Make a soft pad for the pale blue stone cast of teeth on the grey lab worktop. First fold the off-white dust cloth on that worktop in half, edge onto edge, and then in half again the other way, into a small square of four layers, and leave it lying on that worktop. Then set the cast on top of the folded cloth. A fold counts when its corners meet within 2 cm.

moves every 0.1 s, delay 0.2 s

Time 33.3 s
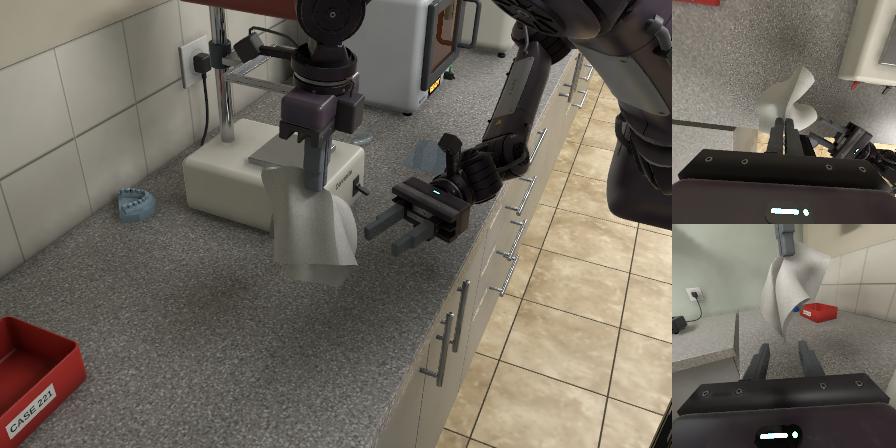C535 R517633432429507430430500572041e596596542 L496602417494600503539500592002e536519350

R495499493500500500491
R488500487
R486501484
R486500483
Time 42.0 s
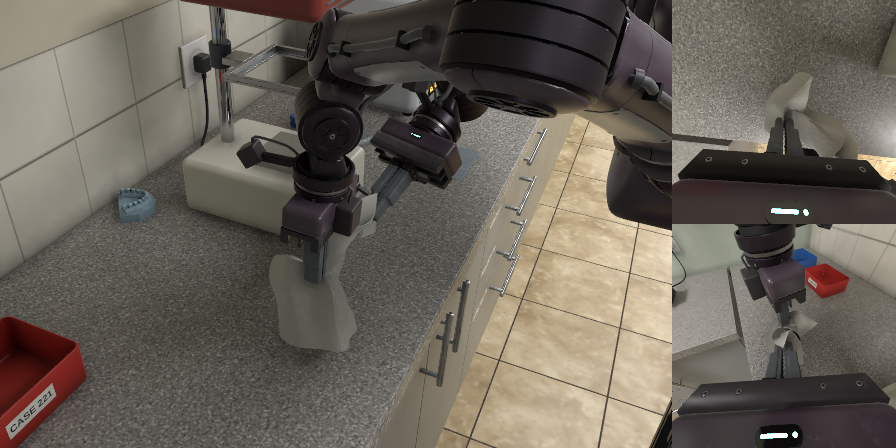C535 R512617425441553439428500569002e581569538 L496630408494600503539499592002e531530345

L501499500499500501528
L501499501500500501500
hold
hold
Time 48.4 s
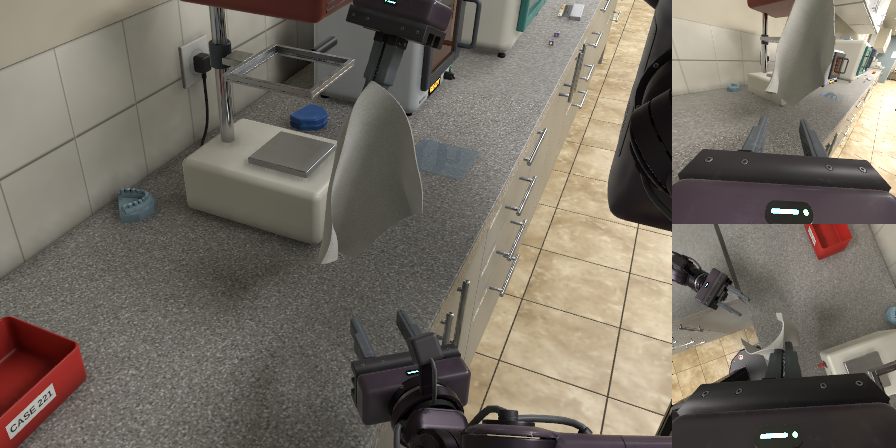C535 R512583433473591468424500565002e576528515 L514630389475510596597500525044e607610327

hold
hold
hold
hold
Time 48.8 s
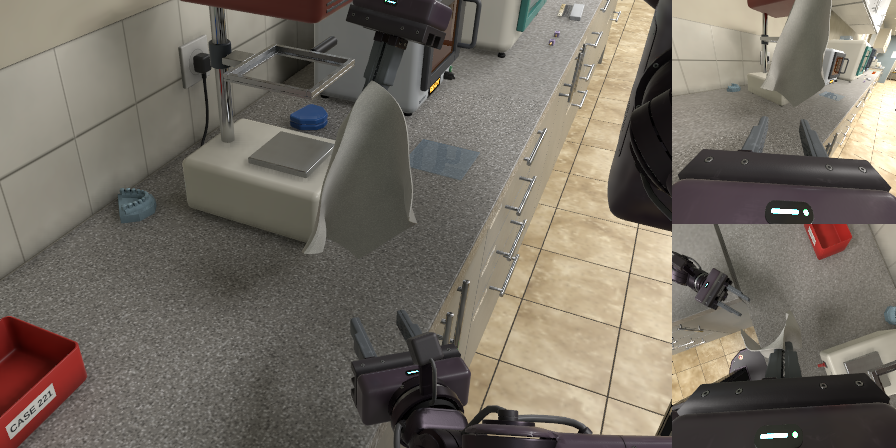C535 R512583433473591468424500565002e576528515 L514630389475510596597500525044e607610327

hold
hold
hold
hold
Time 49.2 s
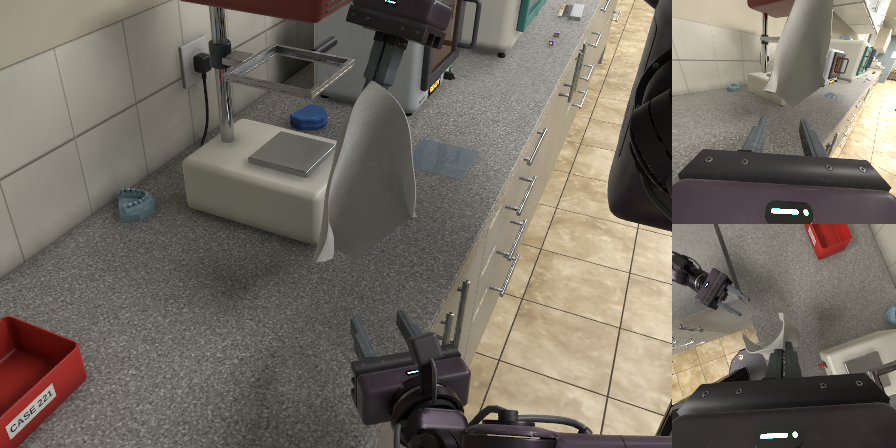C535 R512583433473591468424500565002e576528515 L514630389475510596597500525044e607610327

hold
hold
hold
hold
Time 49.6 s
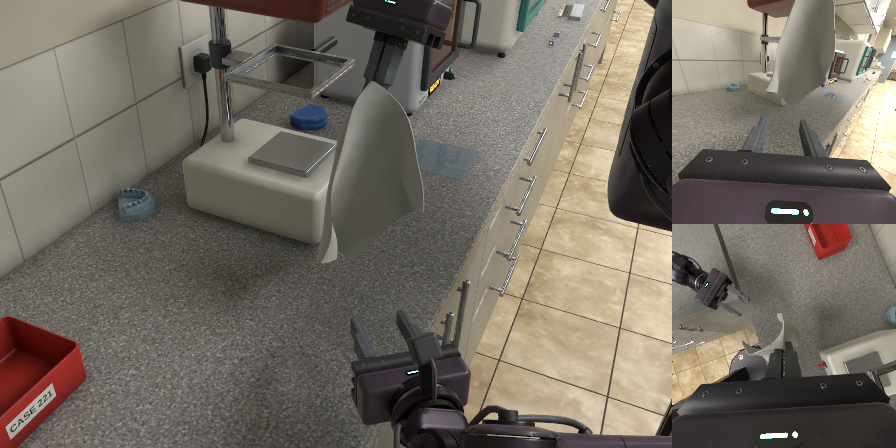C535 R512583433473591468424500565002e576528515 L514630389475510596597500525044e607610327

hold
hold
hold
hold
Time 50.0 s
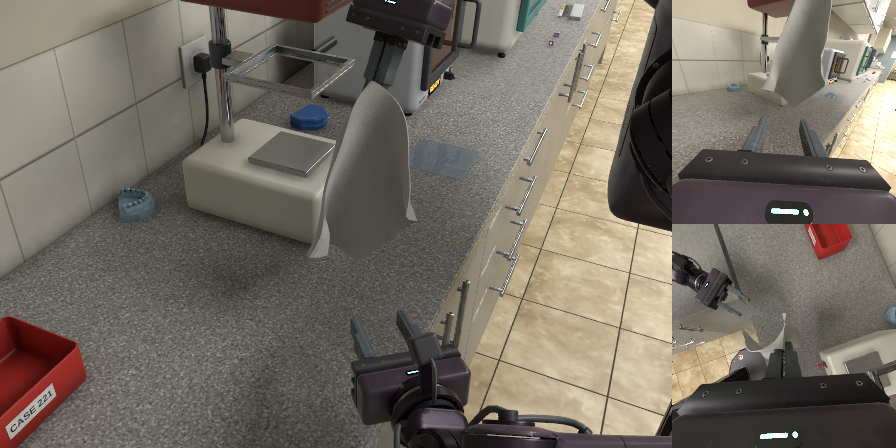C535 R512583433473591468424500565002e576528515 L514630389475510596597500525044e607610327

hold
hold
hold
hold
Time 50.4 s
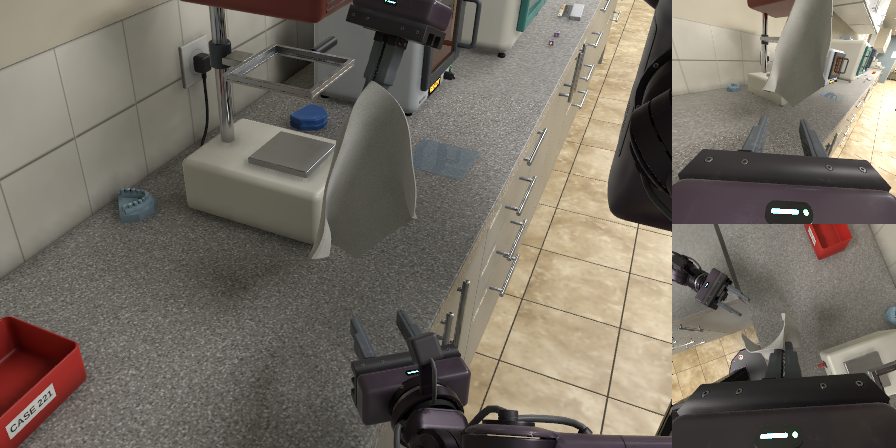C535 R512583433473591468424500565002e576528515 L514630389475510596597500525044e607610327

hold
hold
hold
hold
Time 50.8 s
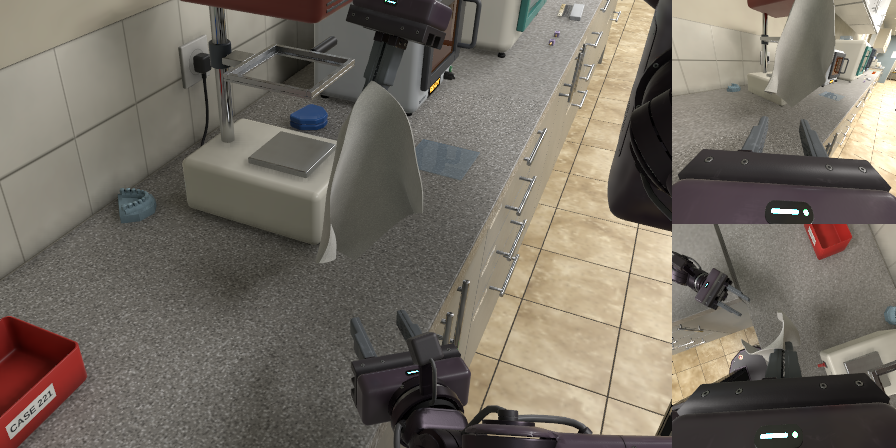C535 R512583433473591468424500565002e576528515 L514630389475510596597500525044e607610327

hold
hold
hold
hold
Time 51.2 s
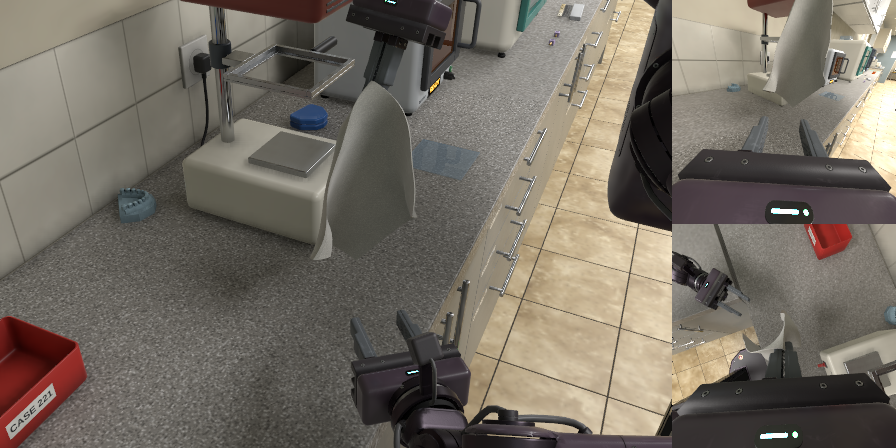C535 R512583433473591468424500565002e576528515 L514630389475510596597500525044e607610327

hold
hold
hold
hold
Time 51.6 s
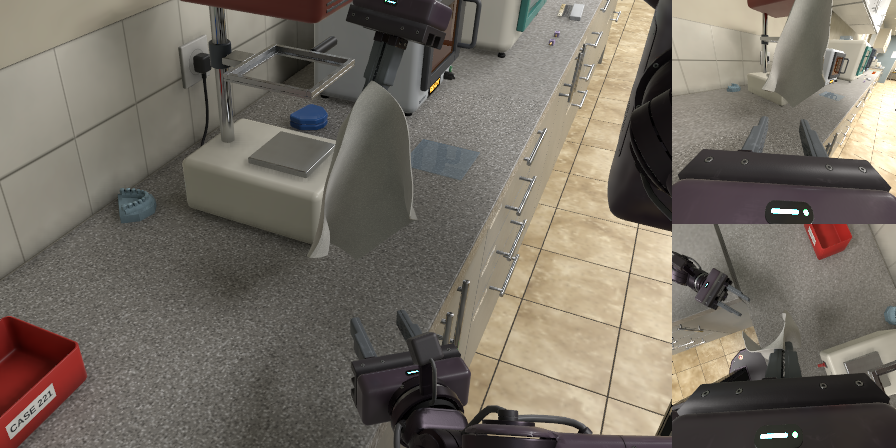C535 R512583433473591468424500565002e576528515 L514630389475510596597500525044e607610327

hold
hold
hold
hold
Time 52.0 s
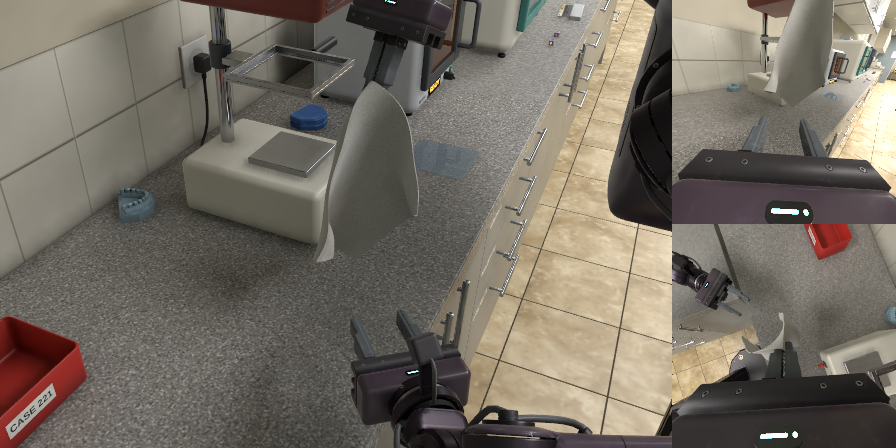C535 R512583433473591468424500565002e576528515 L514630389475510596597500525044e607610327

hold
hold
hold
hold
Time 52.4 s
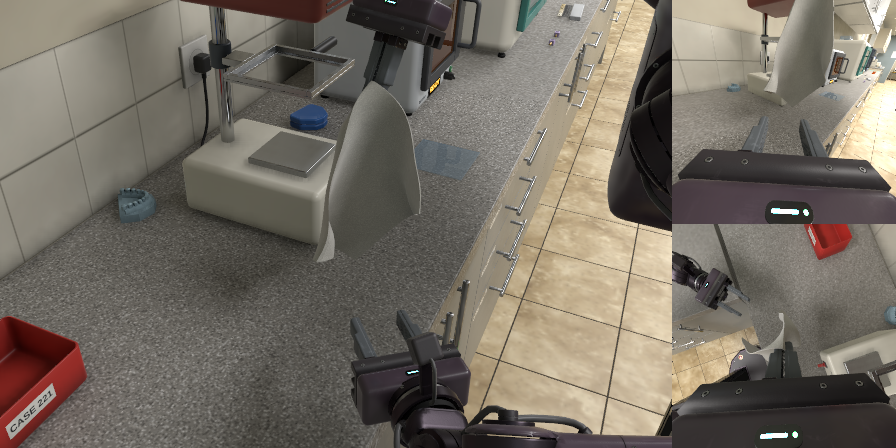C535 R512583433473591468424500565002e576528515 L514630389475510596597500525044e607610327

hold
hold
hold
hold
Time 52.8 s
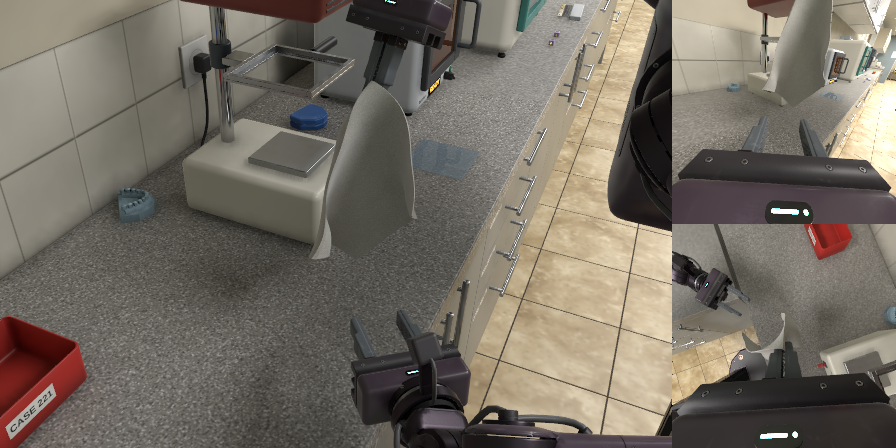C535 R512583433473591468424500565002e576528515 L514630389475510596597500525044e607610327

L495497506500505500506
L488494511500510500500e464492483
L482492515500513500500e450484478
L479491518500516500500
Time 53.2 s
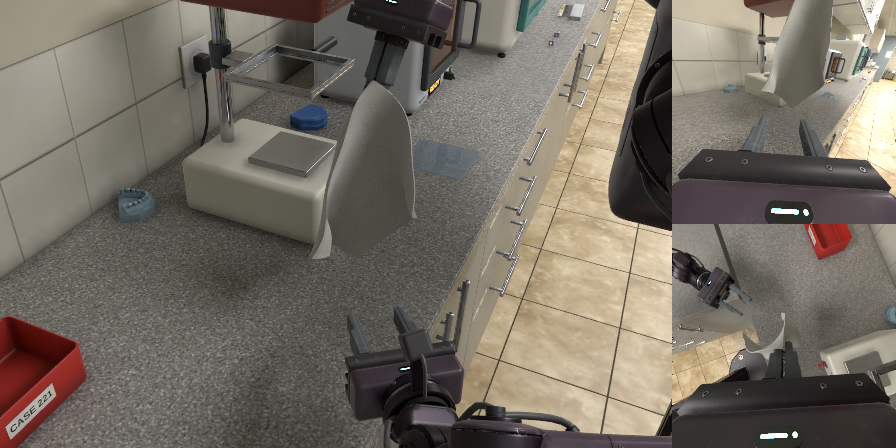C535 R512583433472591468424500565002e576528515 L512628391482510598598500518044e600609323

L479490519500517501500
L480490519500516501500
L482491518500515500500
L484492517499513500500
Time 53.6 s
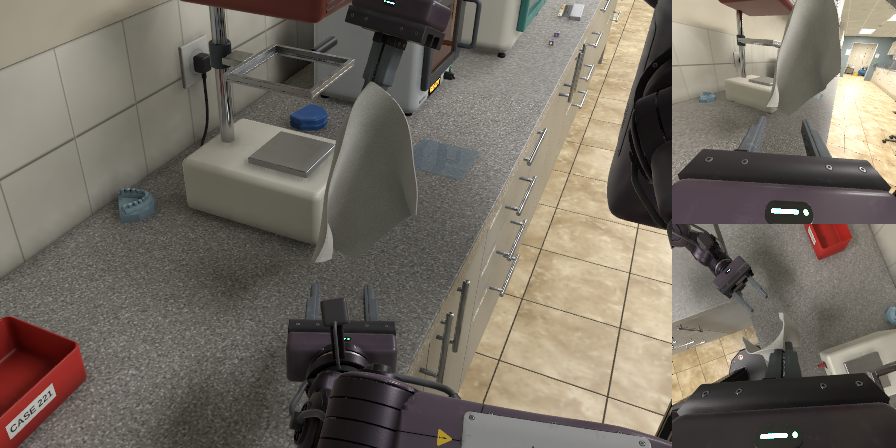C535 R512583433473591468424500565002e576528515 L502625399507510599600500493050e572600317

L488493516499511501500e455468504
L493495518500508500500e466473504
L498498520500505500500
L504500521500503500500
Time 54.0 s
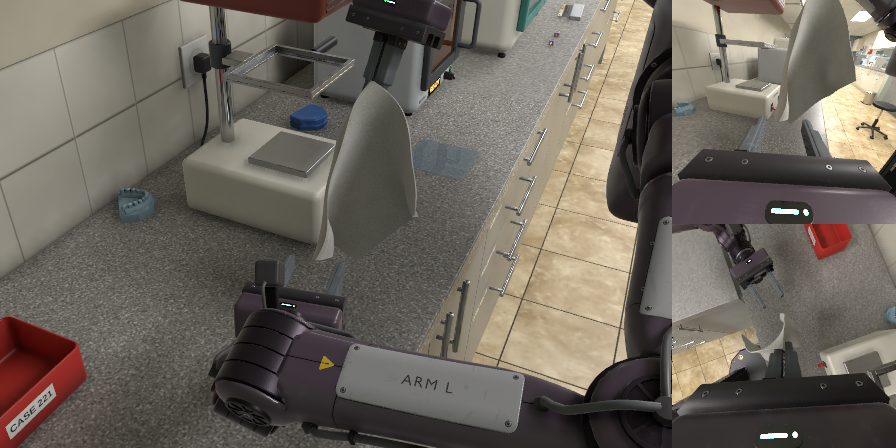C535 R512583433473591468424500565002e576528515 L495622407525510596597500475050e553587318

L508501522
L509502522
L508502521
L508501520
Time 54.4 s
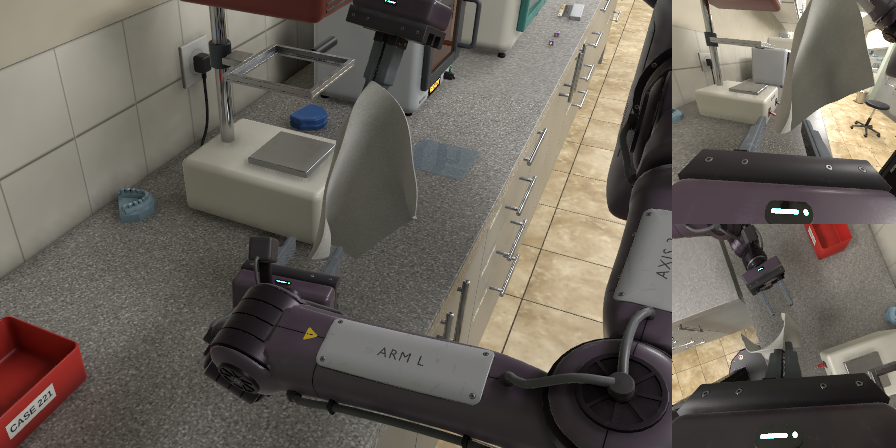C535 R512583433473591468424500565002e576528515 L497623416527510596596500473050e550589321

L506500515
hold
hold
hold
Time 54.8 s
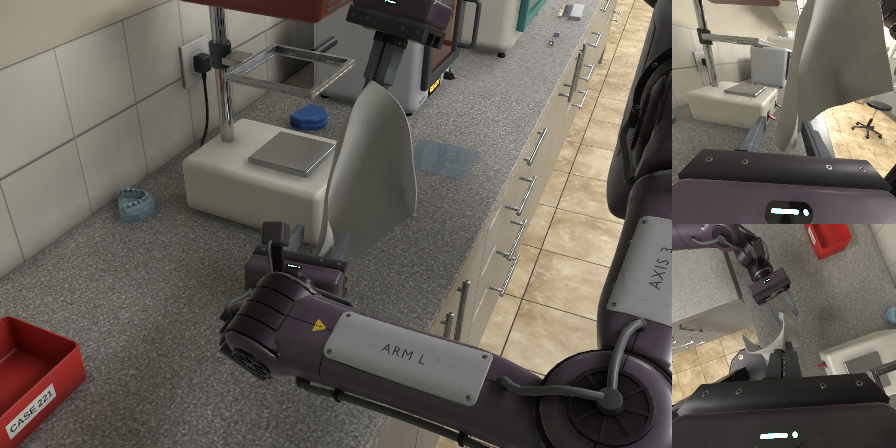C535 R512583433473591468424500565002e576528515 L498624422527510596596500473050e550592322

hold
hold
L503499500
hold
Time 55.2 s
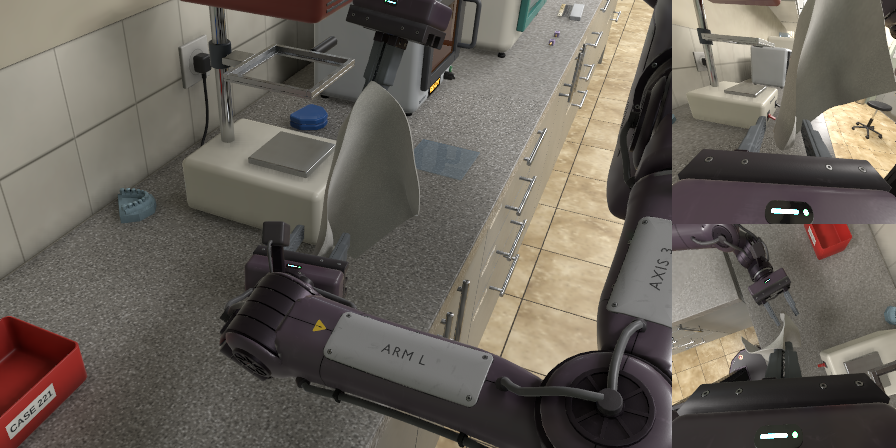C535 R512583433473591468424500565002e576528515 L498624422527510596596500473050e550592322

hold
hold
hold
hold
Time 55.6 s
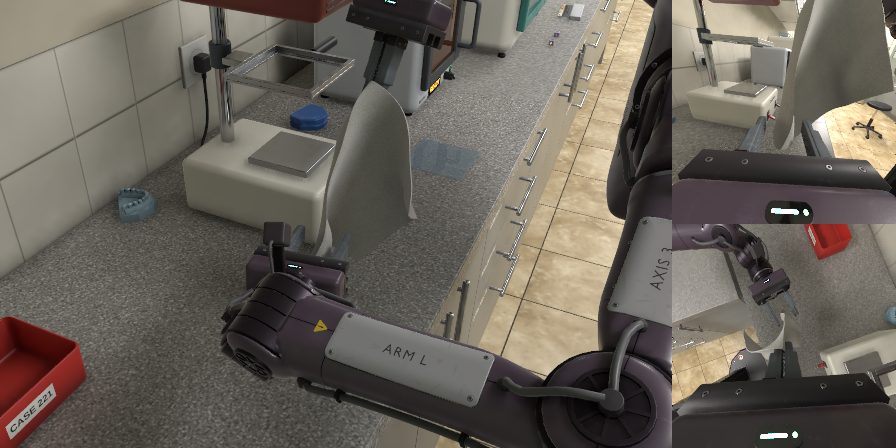C535 R512583433473591468424500565002e576528515 L498624422527510596596500473050e550592322

hold
hold
hold
hold
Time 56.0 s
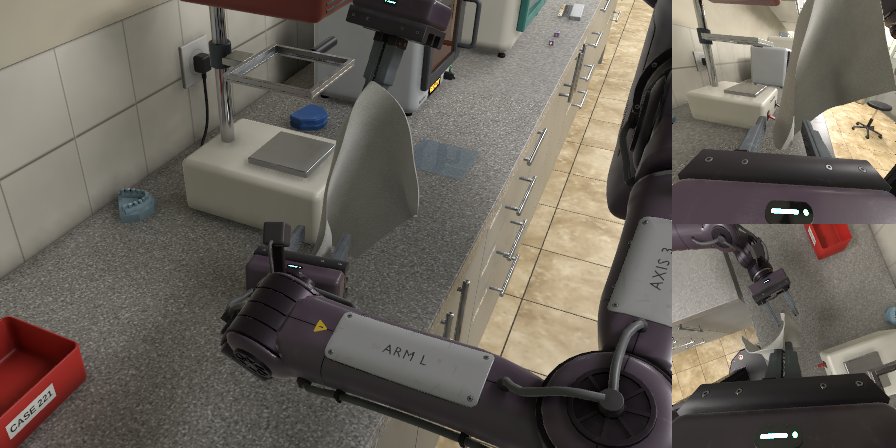C535 R512583433473591468424500565002e576528515 L498624422527510596596500473050e550592322

hold
hold
hold
hold
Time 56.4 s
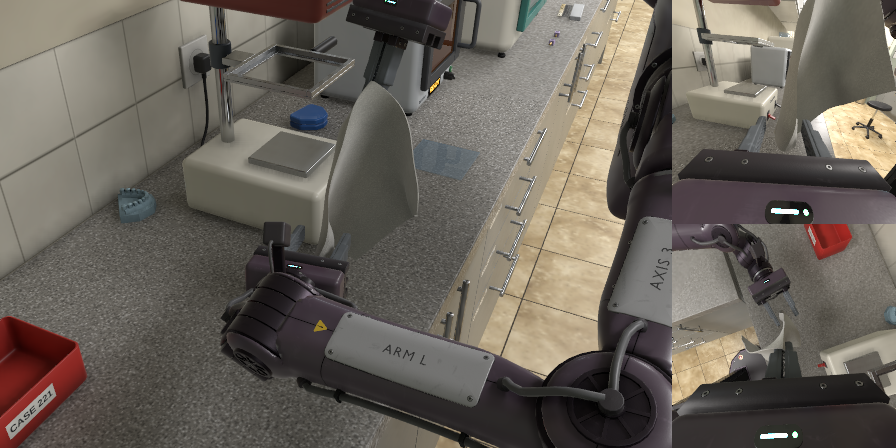C535 R512583433473591468424500565002e576528515 L498624422527510596596500473050e550592322

hold
hold
hold
hold
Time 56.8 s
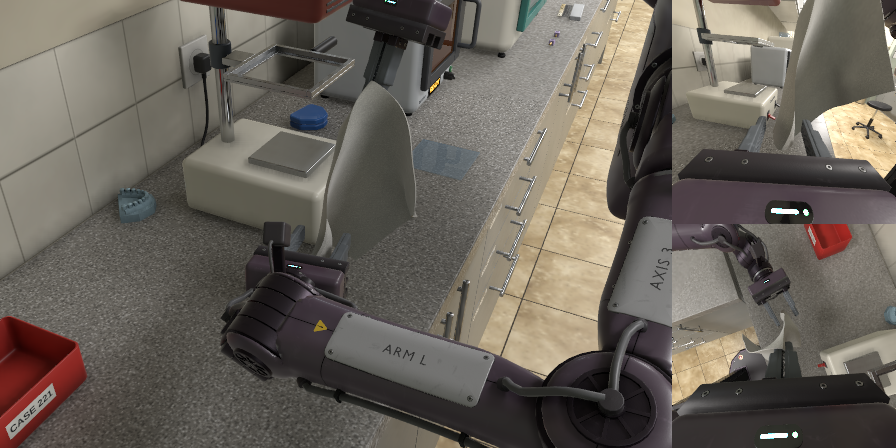C535 R512583433473591468424500565002e576528515 L498624422527510596596500473050e550592322

L503499500500500500460
L503499500500500500460
L502498500499500501460
hold
L502499501500500500465
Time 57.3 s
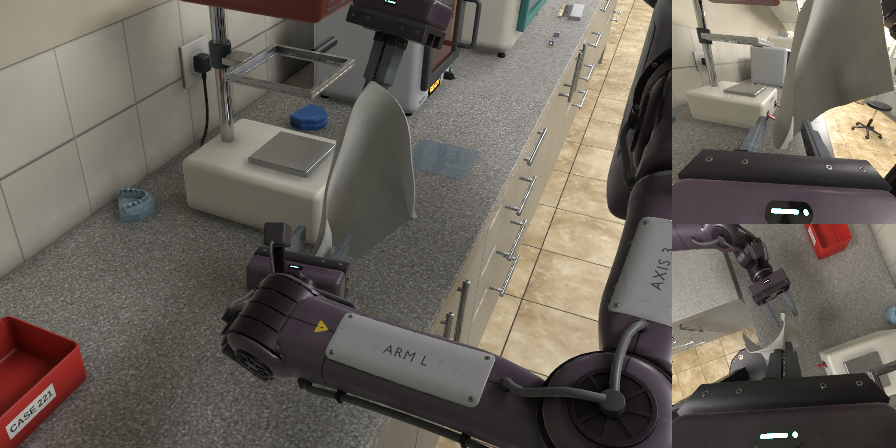C535 R512583433473591468424500565002e576528515 L498624422527511596596500473035e550592322

hold
hold
hold
hold
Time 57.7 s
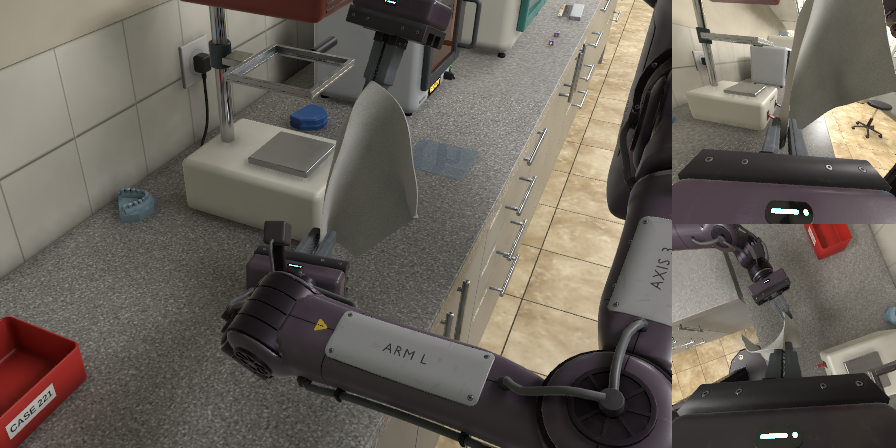C535 R512583433473591468424500565002e576528515 L498624422527511596596500473008e550592322

hold
hold
hold
hold
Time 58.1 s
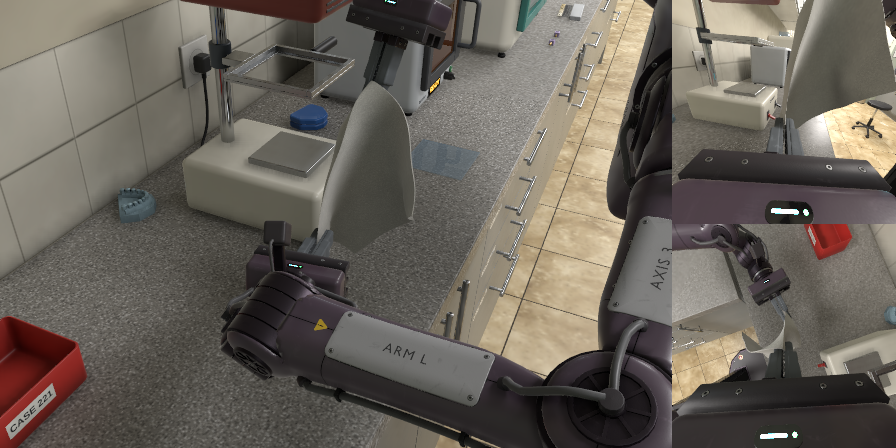C535 R512583433473591468424500565002e576528515 L498624422527511596596500473003e550592322

hold
hold
hold
hold
